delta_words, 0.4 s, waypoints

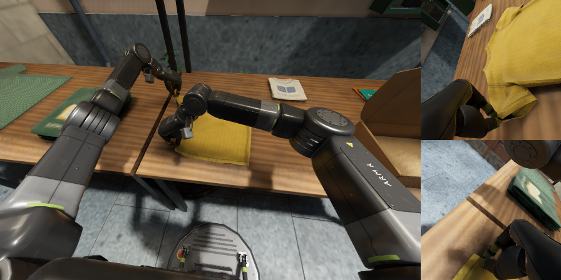R -142 431 311, -1 100 0, -100 -1 6, 0, tips 15 38 125, 17 51 126, 7 45 63, -10 43 56, -22 42 51. L -175 410 598, -6 99 14, -93 -1 -36, 0, tips 14 -39 125, 16 -53 126, 6 -45 63, -10 -43 56, -22 -42 51. Base. Camera 1292, -1 79 61, 100 1 0

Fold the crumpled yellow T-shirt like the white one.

R right 14 up 14 near 2 tipleft 2t502521492i503479491m500500500r500500500l500500500 L right 36 up 38 near 6 tipaway 2 cw 2 tipleft 1t503479492i504520492m500500500r500500500l500500500 B500500500
